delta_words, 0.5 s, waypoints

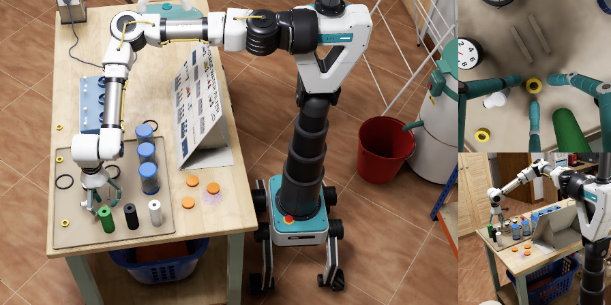R -386 1527 994, 0 100 0, 65 0 -76, 39, tips 0 -26 200, 22 13 200, -22 13 200. Base. Camera 2414, 1 78 62, 100 -1 0

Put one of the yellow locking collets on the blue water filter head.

R down 15 tipaway 0 close 1t500500500i500500500m500500500 B500500500
